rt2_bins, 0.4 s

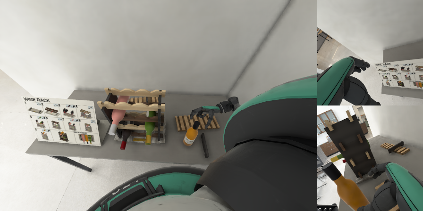R 278 -408 147, -34 79 -51, 90 42 5, 80, tips 15 -1 125, 24 94 125, 6 94 125, -10 40 66, -21 39 60. L 484 355 626, 0 0 -100, -100 0 0, 96, tips 15 12 123, 21 -106 124, 4 -106 125, -13 -107 122, -28 -104 102. Base. Head -27 50. Camera 71 -35 719, 57 -29 -77, -45 -89 0

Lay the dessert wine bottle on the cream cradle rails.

0 124 127 111 151 146 116 44 128 128 128 128 128 128 128 128 128 128 128 128 128 128 128 128 128 128 128 128 128 0 128 128 128 128 128 128 128 128 128 128 128 128 128 128 128 128 128 128 128 128
